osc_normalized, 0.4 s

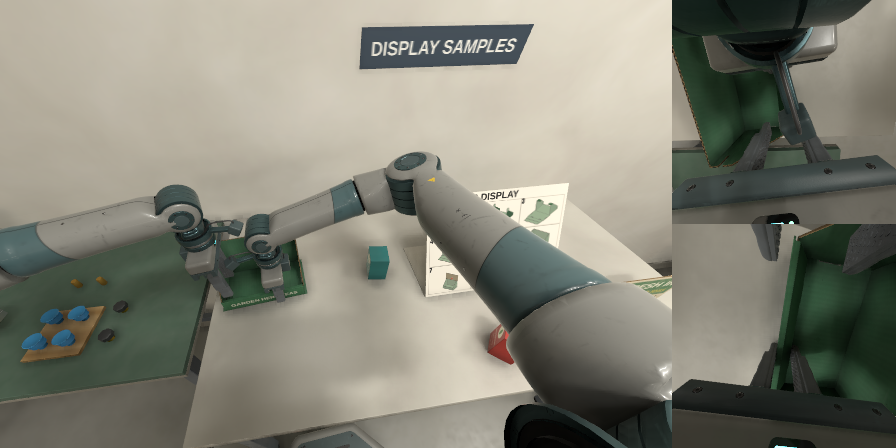R 542 70 17, 1 0 -100, 100 5 1, 26. L 538 189 116, 1 -4 -100, -100 -5 0, 48. Base. Head -11 45. Camera 136 -15 683, 69 -14 -71, -20 -98 0

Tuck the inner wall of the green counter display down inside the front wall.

[0.000, 0.000, 0.000, 0.000, 0.000, 0.000, 0.73, -0.005, -0.002, -0.152, 0.006, -0.002, 0.004, 0.25, 0.000, 0.000, 0.000, 0.000, 0.000]
